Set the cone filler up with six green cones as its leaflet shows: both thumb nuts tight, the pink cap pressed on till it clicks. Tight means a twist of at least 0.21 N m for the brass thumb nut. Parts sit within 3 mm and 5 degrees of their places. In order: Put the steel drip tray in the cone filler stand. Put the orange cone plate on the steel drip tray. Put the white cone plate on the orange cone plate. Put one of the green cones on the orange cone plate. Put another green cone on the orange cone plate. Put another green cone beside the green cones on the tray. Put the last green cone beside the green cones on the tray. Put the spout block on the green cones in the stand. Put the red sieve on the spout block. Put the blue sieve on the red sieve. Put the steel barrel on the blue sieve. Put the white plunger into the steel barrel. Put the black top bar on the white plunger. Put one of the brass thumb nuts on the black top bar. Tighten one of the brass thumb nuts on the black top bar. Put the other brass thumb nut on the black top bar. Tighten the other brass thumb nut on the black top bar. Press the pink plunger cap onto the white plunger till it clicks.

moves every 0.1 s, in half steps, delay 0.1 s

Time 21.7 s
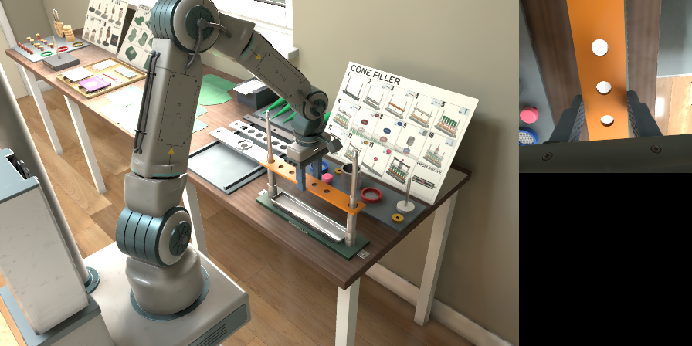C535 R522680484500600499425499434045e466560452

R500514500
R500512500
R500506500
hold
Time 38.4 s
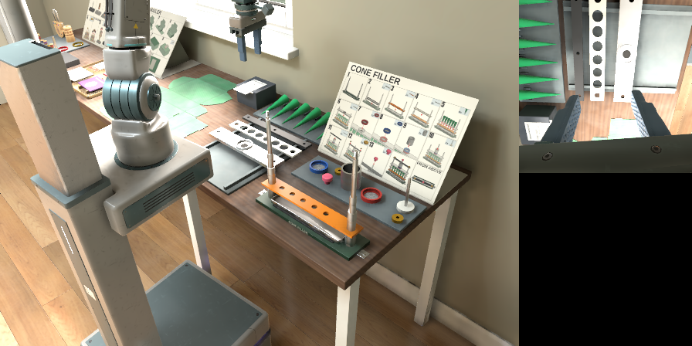C535 R487629585500600499434499425056e430527534

hold
hold
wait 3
R505506504500502500500
R512516510500504500500
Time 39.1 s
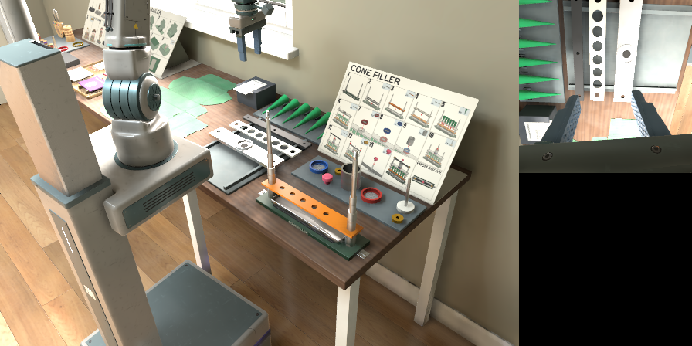C535 R487630585500600499433500425056e430527535

R515538513500508500500
R515562513500510500500
R512582510500508500500
R508594507500506500500
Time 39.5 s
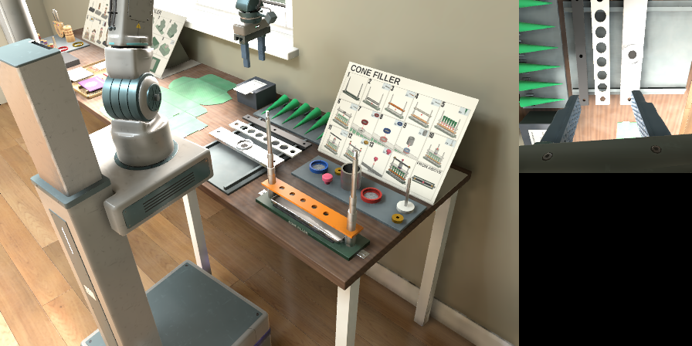C535 R491640587500600499429499429056e434532544

R505600504500506500500
R503600503
R501598502501504498500
R501598502
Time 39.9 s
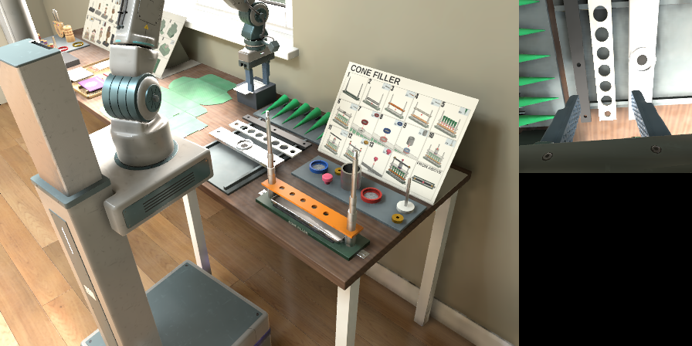C535 R492662588500600499427499432056e441540556

R502598501502502501500
R502598499
R501590498
R500578500
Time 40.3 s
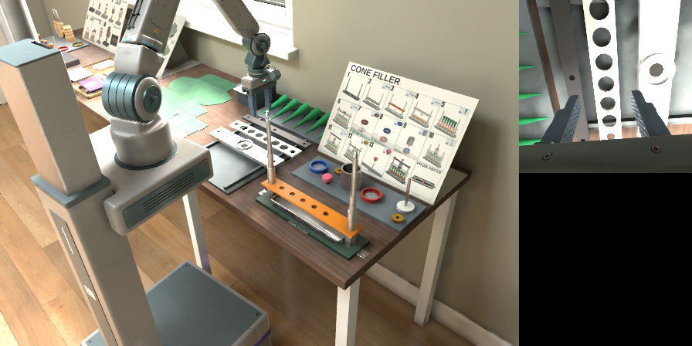C535 R492684588499600499425499433056e451552565

R500556500
R501534498
R500514500
hold
